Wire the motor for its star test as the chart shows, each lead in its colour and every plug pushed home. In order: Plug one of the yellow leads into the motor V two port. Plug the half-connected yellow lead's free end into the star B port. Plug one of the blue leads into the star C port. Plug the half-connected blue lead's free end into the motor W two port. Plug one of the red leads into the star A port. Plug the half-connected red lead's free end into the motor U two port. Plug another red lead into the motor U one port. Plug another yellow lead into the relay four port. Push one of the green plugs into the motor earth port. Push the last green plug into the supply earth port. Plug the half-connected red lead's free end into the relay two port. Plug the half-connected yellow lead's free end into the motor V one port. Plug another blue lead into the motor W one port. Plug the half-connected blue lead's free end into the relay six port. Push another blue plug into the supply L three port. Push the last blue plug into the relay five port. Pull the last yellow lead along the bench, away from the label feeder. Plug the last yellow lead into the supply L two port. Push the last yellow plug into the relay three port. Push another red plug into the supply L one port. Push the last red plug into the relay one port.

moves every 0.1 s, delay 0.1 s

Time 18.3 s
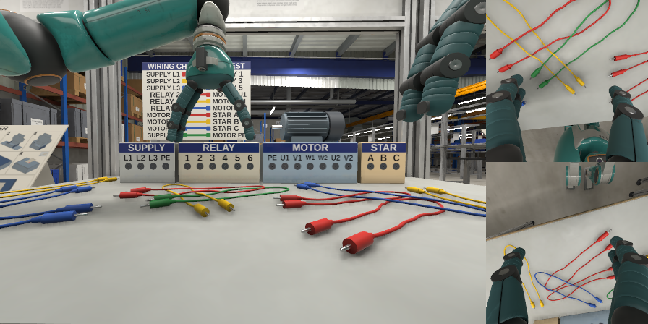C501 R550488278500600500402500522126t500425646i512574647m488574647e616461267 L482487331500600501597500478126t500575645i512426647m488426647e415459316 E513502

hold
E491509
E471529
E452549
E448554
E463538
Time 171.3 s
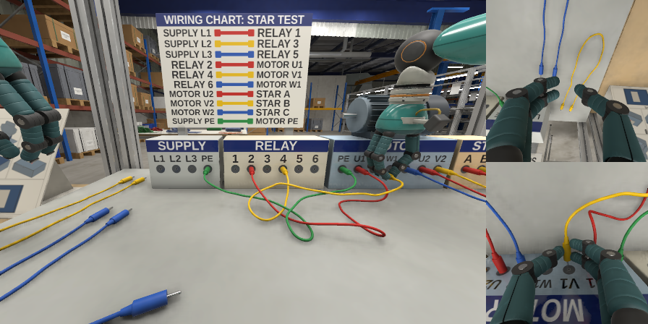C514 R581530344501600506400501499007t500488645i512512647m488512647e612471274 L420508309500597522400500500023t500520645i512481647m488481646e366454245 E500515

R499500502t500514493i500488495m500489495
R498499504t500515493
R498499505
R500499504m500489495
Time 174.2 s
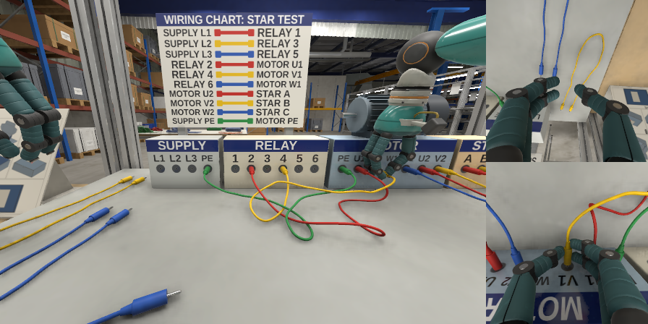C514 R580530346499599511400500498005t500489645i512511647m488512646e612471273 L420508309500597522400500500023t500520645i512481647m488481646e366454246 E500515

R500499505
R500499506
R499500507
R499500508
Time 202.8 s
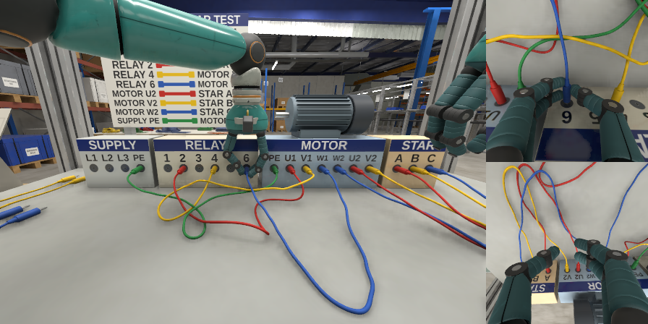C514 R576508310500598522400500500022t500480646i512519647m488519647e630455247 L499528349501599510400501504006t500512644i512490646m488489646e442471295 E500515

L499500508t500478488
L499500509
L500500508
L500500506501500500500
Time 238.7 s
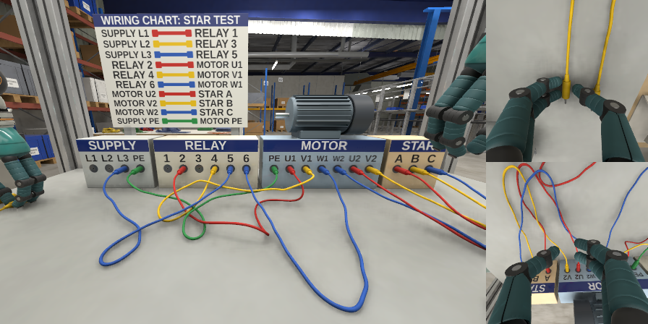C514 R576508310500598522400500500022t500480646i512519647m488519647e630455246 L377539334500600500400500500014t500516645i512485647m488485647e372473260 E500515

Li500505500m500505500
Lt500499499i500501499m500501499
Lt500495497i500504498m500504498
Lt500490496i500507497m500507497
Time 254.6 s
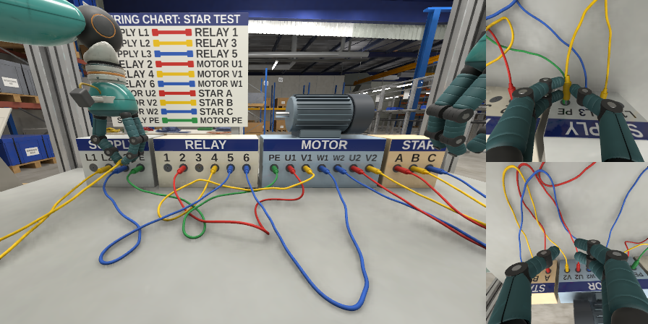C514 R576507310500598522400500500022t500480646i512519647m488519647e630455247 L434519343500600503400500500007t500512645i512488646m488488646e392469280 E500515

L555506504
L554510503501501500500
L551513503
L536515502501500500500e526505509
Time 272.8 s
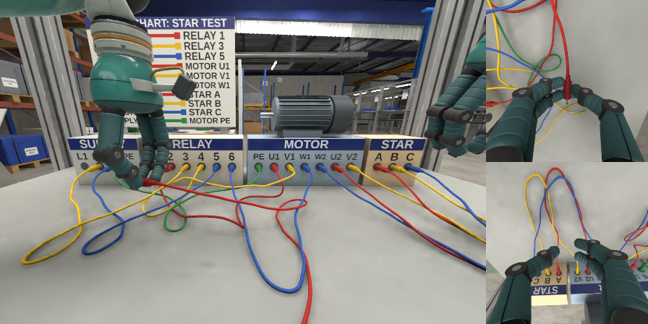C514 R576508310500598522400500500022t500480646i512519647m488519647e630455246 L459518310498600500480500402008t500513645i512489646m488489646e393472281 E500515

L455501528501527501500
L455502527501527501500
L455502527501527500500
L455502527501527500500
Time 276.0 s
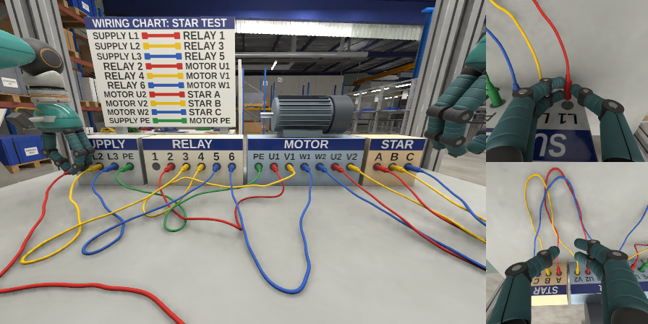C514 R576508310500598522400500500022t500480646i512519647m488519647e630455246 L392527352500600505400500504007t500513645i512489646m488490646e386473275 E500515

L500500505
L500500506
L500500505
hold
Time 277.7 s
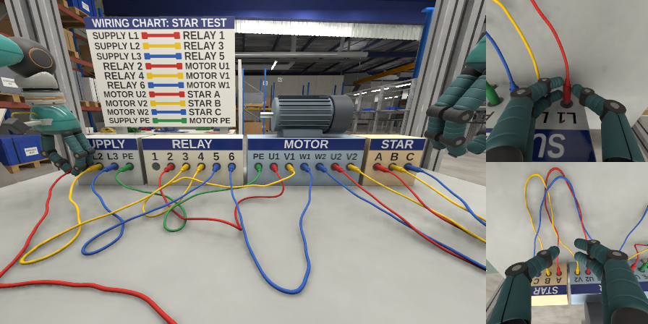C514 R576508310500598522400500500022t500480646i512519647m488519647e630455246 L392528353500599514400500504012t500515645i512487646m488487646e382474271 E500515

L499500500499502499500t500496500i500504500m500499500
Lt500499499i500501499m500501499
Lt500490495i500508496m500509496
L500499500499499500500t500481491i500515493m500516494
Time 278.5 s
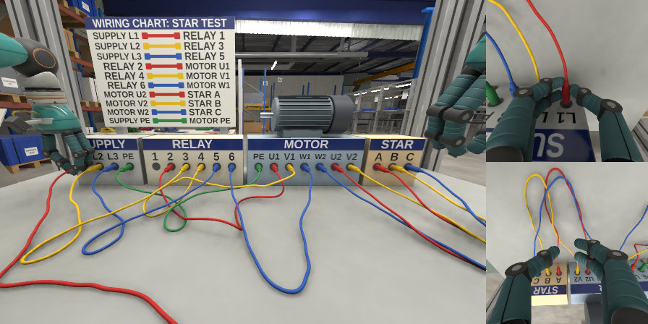C514 R576508310500598522400500500022t500480646i512519647m488519647e630455246 L392528353500599510400500504006t500511644i512489646m488487646e384474273 E500515

L500500508
L500500509
L500500509
L500500507
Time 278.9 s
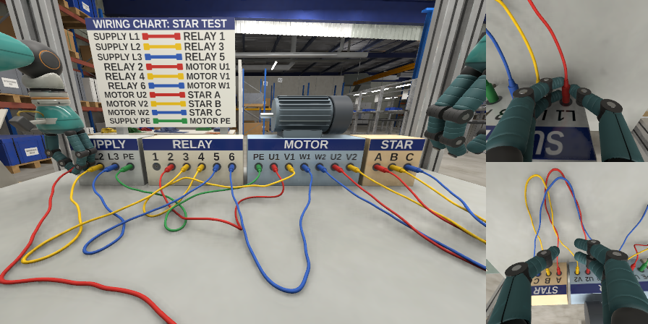C514 R576508310500598522400500500022t500480646i512519647m488519647e630455247 L392528355500600510400500504005t500511644i512489646m488487646e386474275 E500515

hold
hold
hold
L501499502
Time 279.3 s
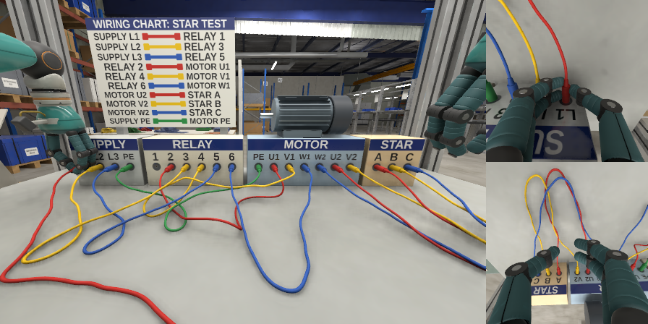C514 R576508310500598522400500500022t500480646i512519647m488519647e630455247 L392528355500600509400500504005t500511644i512489646m488487646e386474276 E500515

L501499498t500478488
Lt500484492i500513494m500514494
L500500499t500497498i500502499m500503499
Lt500507501i500494501m500496501
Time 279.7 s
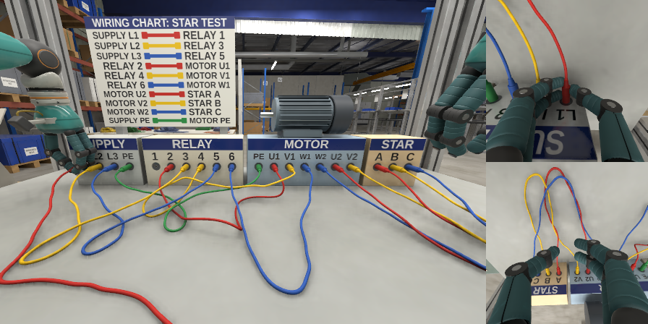C514 R576508310500598522400500500022t500480646i512519647m488519647e630455246 L392528354500599511400500504006t500511644i512489646m488487646e385474274 E500515

L500500499t500508501i500492501m500494501
Lt500508501i500492501
Lt500504501i500496500
Lt500501500i500499500m500499500
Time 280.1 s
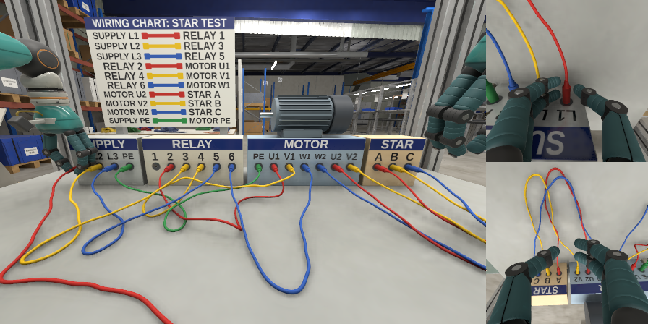C514 R576508310500598522400500500022t500480646i512519647m488519647e630455246 L392528354500599511400500504020t500519645i512482647m488482647e385474274 E500515

L500498500
L500489499t500499500e499491500
L503480496500502500500t500501500i500499500m500499500
L516480486500510500500t500501500
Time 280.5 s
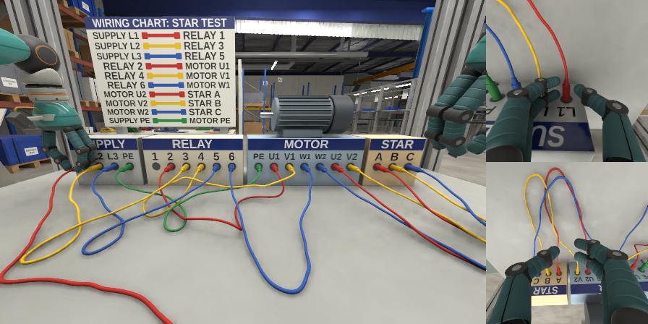C514 R576508310500598522400500500022t500480646i512519647m488519647e630455246 L392525354500599511400500504021t500519645i512482647m488482647e384473274 E500515

L532486475499518500500
L540492468498523500500
L542496467499524500500
L542499467499525500500
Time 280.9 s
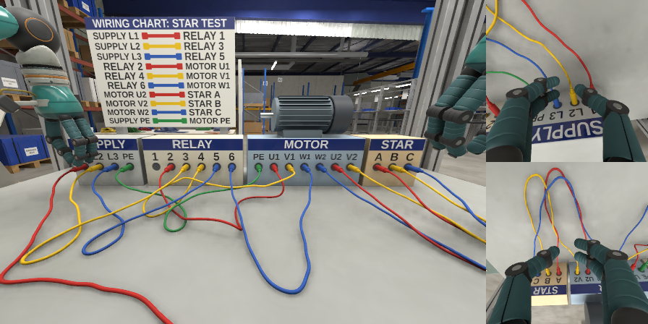C514 R576508310500598522400500500022t500480646i512519647m488519647e630455246 L405520343502600509405499531023t500520645i512481647m488481647e379470269 E500515

L542500467498524500500
L543501467498524500500e498498498
L543501467499524500500
L543501467499525500500
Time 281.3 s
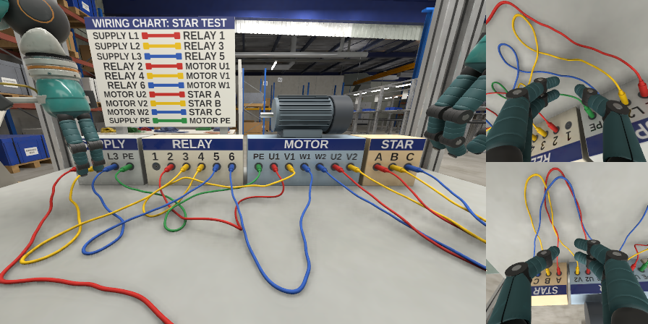C514 R576508310500598522400500500022t500480646i512519647m488519647e630455246 L424520329504600507422498563023t500520645i512481647m488481647e377469266 E500515

L543501467498525500500
L543502467498524500500
L543502468499524501500
L543503467499524501500
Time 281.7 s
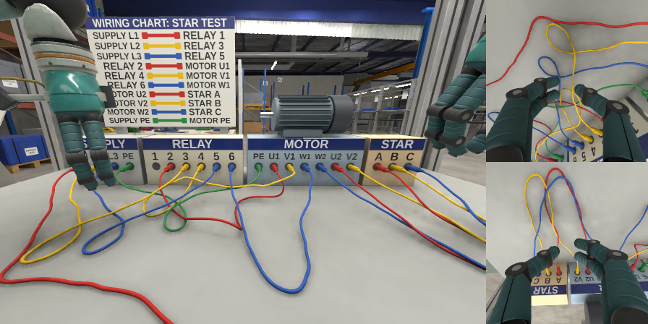C514 R576508310500598522400500500022t500480646i512519647m488519647e630455246 L442521314504600504449499586023t500520645i512481647m488481647e379471269 E500515

L543503467499525501500
L542503467499524501500
L543503467500524501500e526504520
L543504467500524500500e530504521
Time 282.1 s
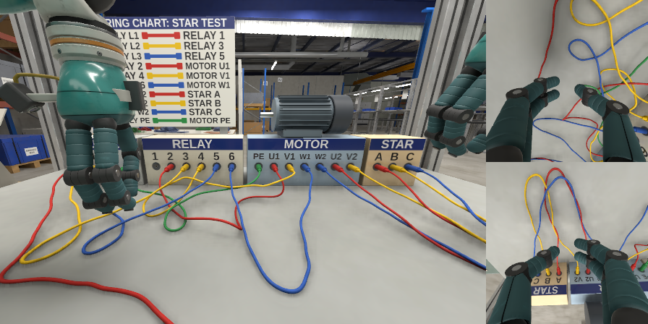C514 R576508310500598522400500500022t500480646i512519647m488519647e630455246 L461522300503600502484499599023t500520645i512481647m488481647e387474276 E500515

L542504467499524500500
L542506467499524501500
L542504467500524501500
L543506466500524501500
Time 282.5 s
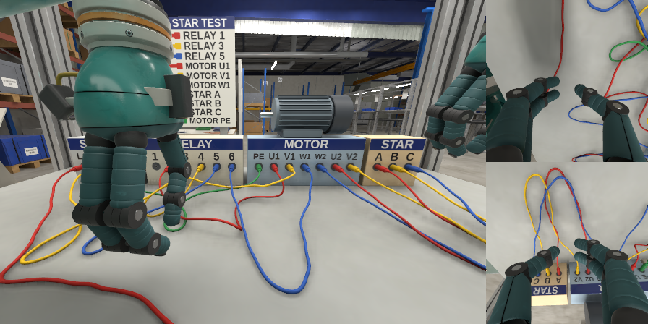C514 R576508310500598522400500500022t500480646i512519647m488519647e630455246 L479524286502600501520499598023t500520645i512481647m488481647e402476286 E500515

L540507468500523501500
L532508475500518500500
L521508484500512500500
L510505492500506500500
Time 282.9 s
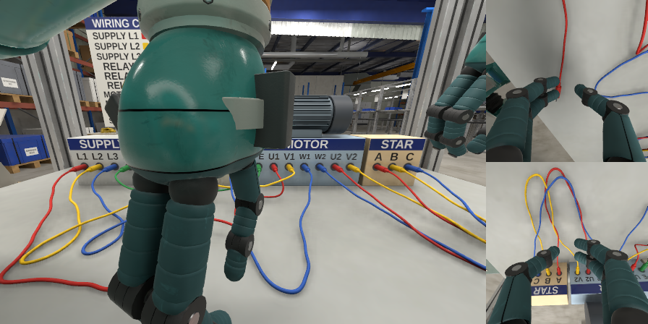C514 R576508310500598522400500500022t500480646i512519647m488519647e630455246 L494527274500600501548499588023t500520645i512481647m488481647e421479292 E500515

hold
L500500500
hold
L500501500
L501503498500501500500
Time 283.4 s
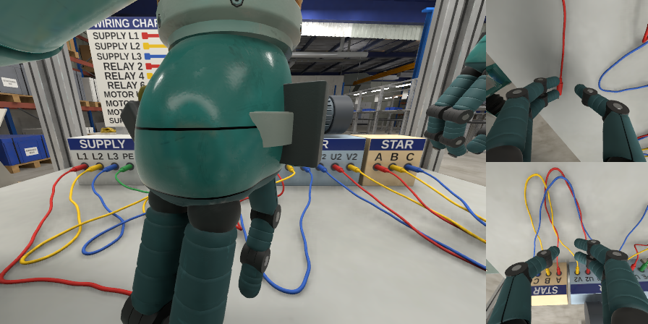C514 R576508310500598522400500500022t500480646i512519647m488519647e630455246 L496528273500600501551499586023t500520645i512481647m488481647e425480293 E500515

L503506495500502500500
L504508493500503500500
L504509493500504500500
L504509493500504500500
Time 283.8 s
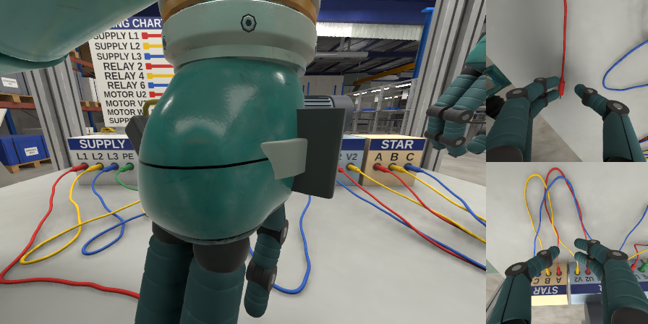C514 R576508310500598522400500500022t500480646i512519647m488519647e630455246 L497531271500600501554499584023t500520645i512481647m488481647e426481293 E500515

L504510493499503500500
L503511493499502500500
L503511494500502500500
L502511496
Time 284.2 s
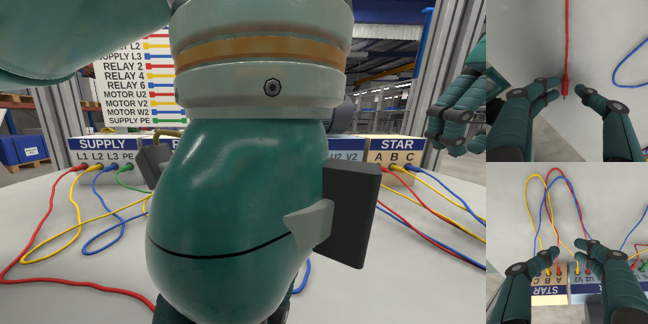C514 R576508310500598522400500500022t500480646i512519647m488519647e630455246 L498535268500600500557500582023t500520645i512481647m488481647e429484293 E500515

L501511497500501500500
L501509498
L500506500
L500503500
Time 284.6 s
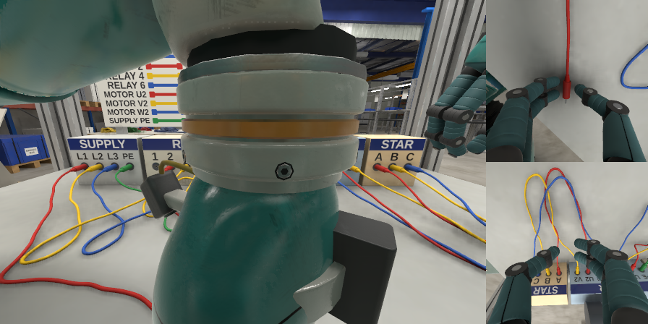C514 R576508310500598522400500500022t500480646i512519647m488519647e630455246 L499540267500600500558500581023t500520645i512481647m488481647e430487292 E500515

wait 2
Lt500495500i500505500m500505500
hold
Li500505500m500505500
Lt500495500i500505500m500505500
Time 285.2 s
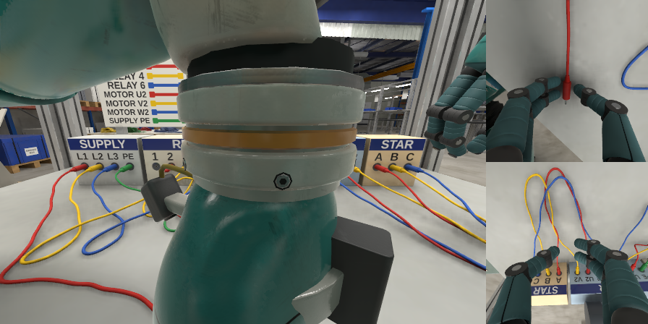C514 R576508310500598522400500500022t500480646i512519647m488519647e630455246 L499540267500600500558500581017t500517645i512484647m488484647e430487292 E500515

Lt500495500i500505500m500505500
Li500505500m500505500
Lt500499499i500501499m500501499
Lt500495498i500504498m500504498
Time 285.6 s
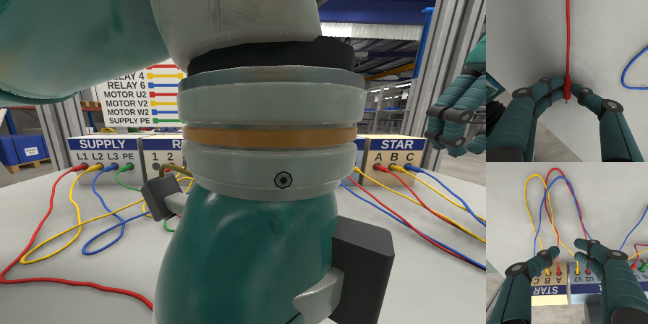C514 R576508310500598522400500500022t500480646i512519647m488519647e630455246 L499540267500600500558500581010t500514646i512487647m488488647e430487292 E500515

Lt500491496i500506497m500507497
Lt500489496i500508497m500508497
hold
L500497500t500490496i500508497m500508497
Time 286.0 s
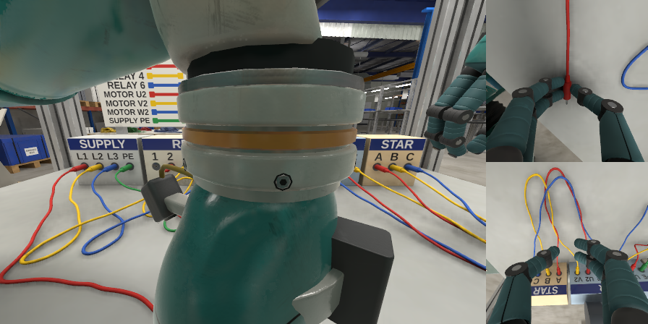C514 R576508310500598522400500500022t500480646i512519647m488519647e630455246 L499540267500600500558500581008t500513645i512488646m488489646e430487292 E500515

L500491500
L497482504500498500500
L492475511500492500500
L485472522500484499500
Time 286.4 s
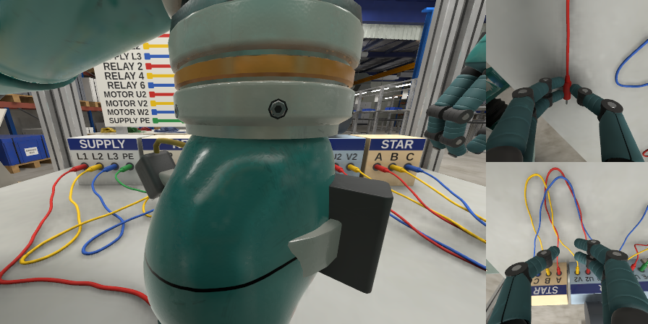C514 R576508310500598522400500500022t500480646i512519647m488519647e630455246 L498535268500600500556500583007t500513645i512488646m488489646e429485293 E500515

L477475533499476499500
L471480541499470500500
L468484544499467500500
L468488545500466500500
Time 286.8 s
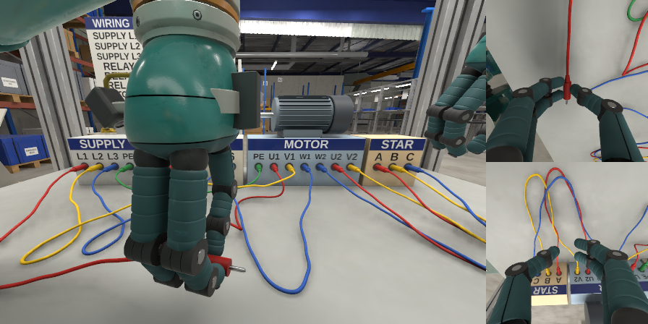C514 R576508310500598522400500500022t500480646i512519647m488519647e630455246 L488524282501600500522500598007t500513645i512488646m488489646e416478291 E500515

L468491546500466500500
L467494546500466500500
L467495546500465500500
L467497546501465500500
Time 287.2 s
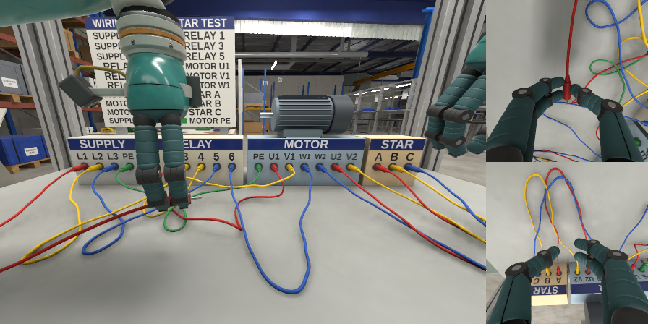C514 R576508310500598522400500500022t500480646i512519647m488519647e630455246 L474521302502600500471501596007t500513645i512488646m488489646e402475286 E500515

L468498546501466500500
L467500546501466500500
L468501545501466500500
L467503545501465500500
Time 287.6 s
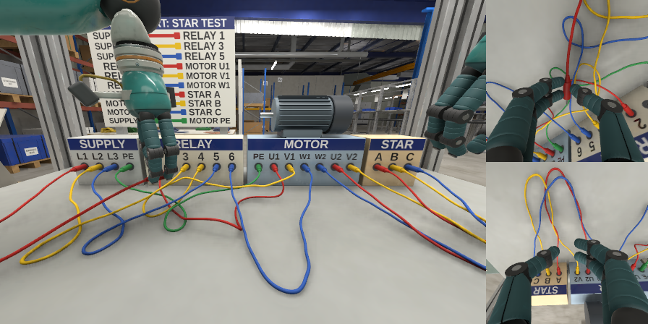C514 R576508310500598522400500500022t500480646i512519647m488519647e630455246 L460520322503600502428501569007t500513645i512488646m488489646e396473283 E500515

L467505545501465500500e500497500
L468508545502466501500
L469511545502467501500
L475515536501472501500
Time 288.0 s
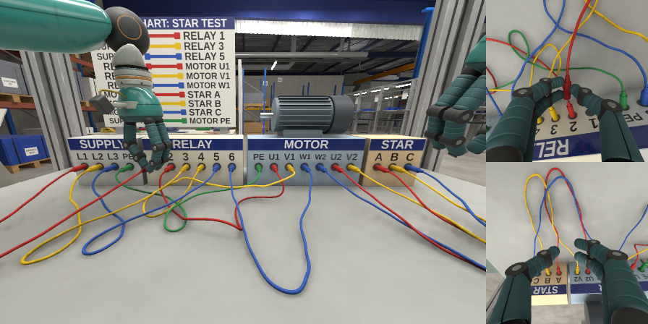C514 R576508310500598522400500500022t500480646i512519647m488519647e630455246 L446522341501600504403501525007t500513645i512488646m488489646e396473283 E500515

L483516523501482501500
L492513512501491500500
L498506504501497500500
hold
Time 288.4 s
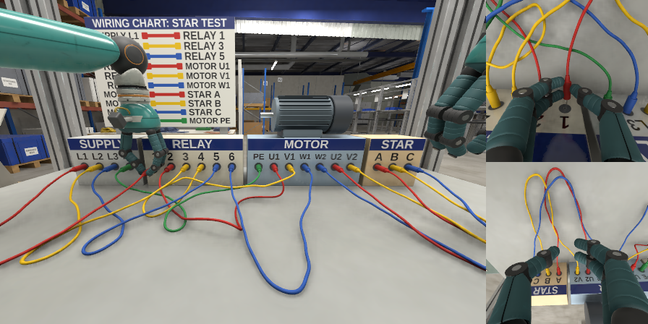C514 R576508310500598522400500500022t500480646i512519647m488519647e630455246 L439528350501600504400501500007t500513645i512488646m488489646e400475285 E500515

hold
L500500500
L500500501500501500500t500487494i500510496m500510496
L501499502500502500500t500486494i500511496m500511496
L502498503500502500500
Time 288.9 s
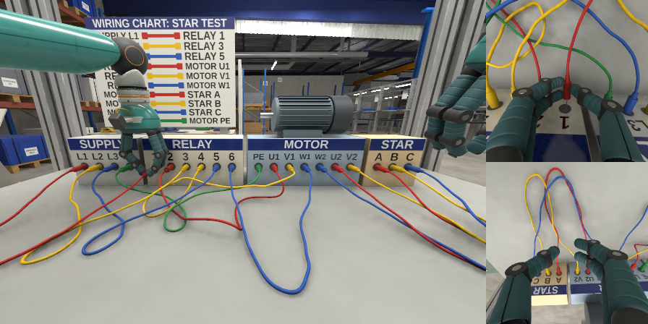C514 R576508310500598522400500500022t500480646i512519647m488519647e630455246 L439528350500600505400500501007t500513645i512488646m488489646e400476285 E500515

L502499503
L501500502
L500500503
L500499504
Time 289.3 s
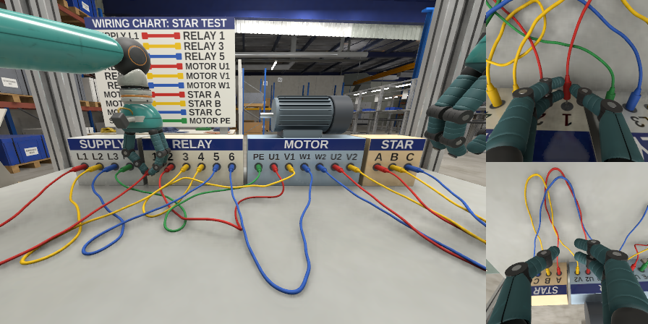C514 R576508310500598522400500500022t500480646i512519647m488519647e630455246 L440528351500600505400500503007t500512645i512488646m488489647e401475285 E500515

L500500505
L500500505
L500500506
L500500505
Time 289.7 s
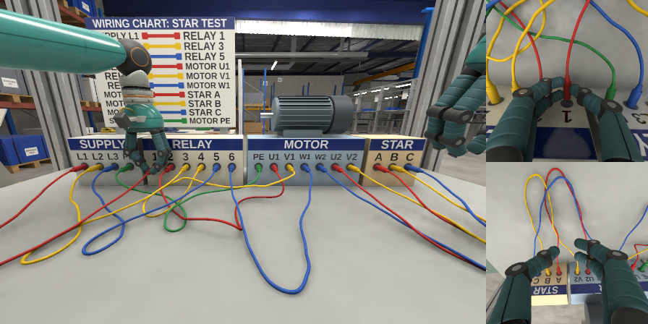C514 R576508310500598522400500500022t500480646i512519647m488519647e630455246 L440528353500600505400500503007t500512645i512488647m488489646e403475286 E500515

L500500504
hold
hold
L500500501t500493497i500506498m500506498
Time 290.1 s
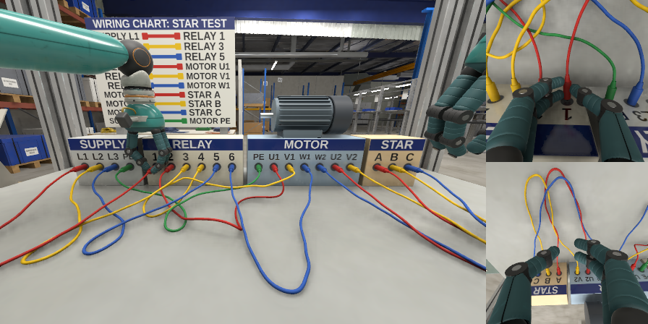C514 R576508310500598522400500500022t500480646i512519647m488519647e630455247 L440527354500600505400500503007t500512645i512488647m488489646e404475287 E500515

L501500499501500500500t500501500i500501500m500501500
L500502497505501500500t500502500i500498500m500498500
L499504495509501500500t500502500i500497500m500497500
L499503496507501499500t500502500i500497500m500497500
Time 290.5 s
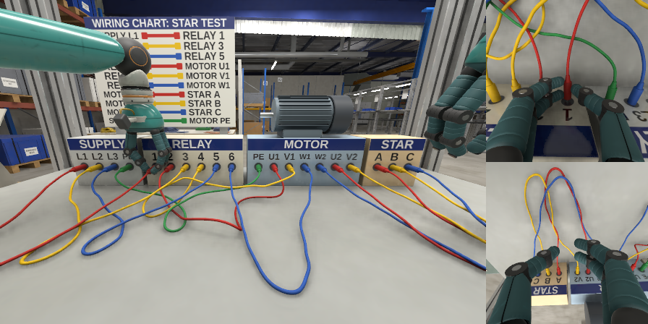C514 R576508310500598522400500500022t500480646i512519647m488519647e630455246 L440528353500600510400500504010t500515645i512487647m488488647e401475285 E500515

L499502498
hold
Lm500499500
Lt500496500i500505500m500505500
Lt500495500
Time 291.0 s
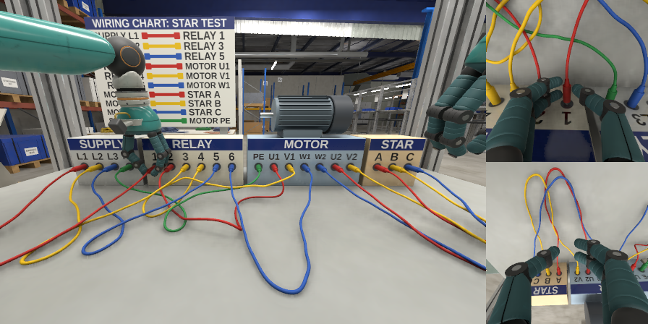C514 R576508310500598522400500500022t500480646i512519647m488519647e630455246 L439528353501599514400500504014t500516645i512485647m488486647e397476283 E500515

L500500500499499501500t500495500i500506500m500506500
Lt500500499i500506500m500501500
Lt500494497i500504498m500506497
L499499500498500500500t500484492i500511494m500513494
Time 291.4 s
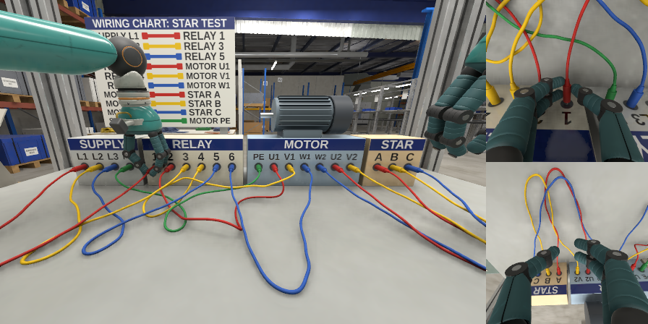C514 R576508310500598522400500500022t500480646i512519647m488519647e630455246 L439528353500599513400500504009t500514646i512489648m488488648e398476284 E500515

L499498501497501500500t500475487i500517491m500520491
L500498503t500474486i500518491m500521490
L500499505499500500500
L500500506i500519491
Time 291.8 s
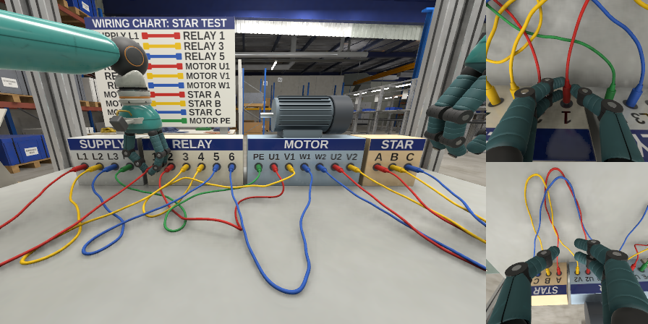C514 R576508310500598522400500500022t500480646i512519647m488519647e630455246 L439528353500599510400500504006t500512645i512491646m488489647e399476284 E500515

L500500508
L499500509
L500499509
L500499507
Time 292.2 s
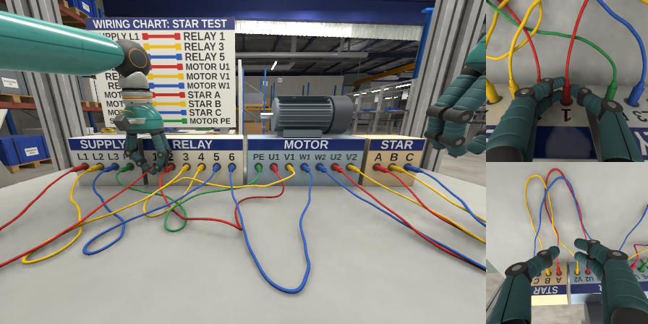C514 R576508310500598522400500500022t500480646i512519647m488519647e630455247 L439528355500600509400500504005t500512645i512491646m488488647e402476286 E500515

hold
hold
L500499502
L500499499t500476487i500519491
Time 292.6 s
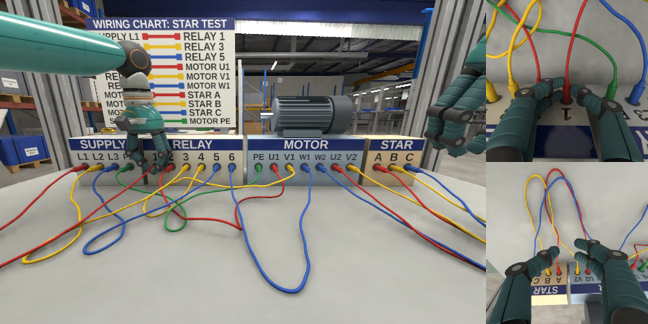C514 R576508310500598522400500500022t500480646i512519647m488519647e630455247 L439528355500600509400500504005t500512645i512491646m488489647e402476286 E500515

L500499499t500483491i500513494m500515493
Lt500496497i500501498m500503497
Lt500506500i500493500m500495499
Lt500507501i500491500m500494500
